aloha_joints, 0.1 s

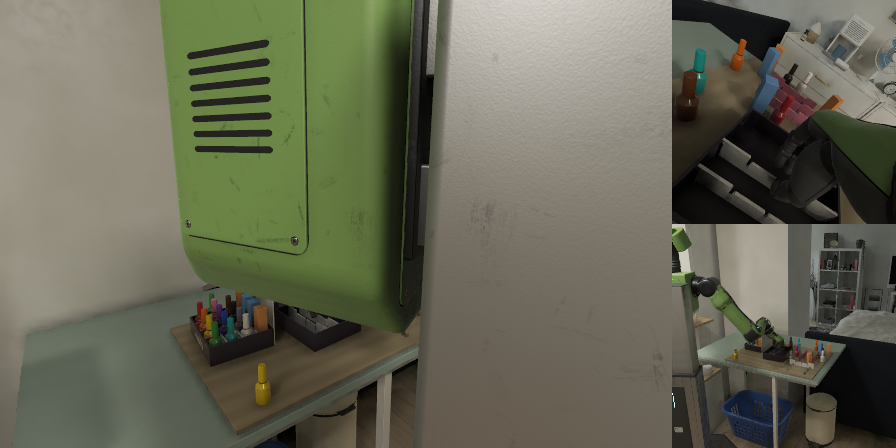R joints 0 38 90 -98 105, 373 -509 879, 4 -4 -100, -29 -96 3, 16, tips 15 31 125, 23 62 125, 6 62 125, -10 40 66. Torso joints 821. Base. Camera -97 233 1310, 48 -85 -22, -87 -49 0
[-0.007, 0.662, 1.572, -1.711, 1.837, 0.16, 0.015, 0.031, 0.125, 0.023, 0.062, 0.125, 0.006, 0.062, 0.125, -0.010, 0.040, 0.066, 0.821, 0.000, 0.000, 0.000]

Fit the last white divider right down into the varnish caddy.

[-0.061, 0.688, 1.635, -1.663, 1.827, 0.24, 0.015, 0.028, 0.125, 0.023, 0.066, 0.125, 0.006, 0.066, 0.125, -0.010, 0.040, 0.066, 0.821, 0.000, 0.000, 0.000]
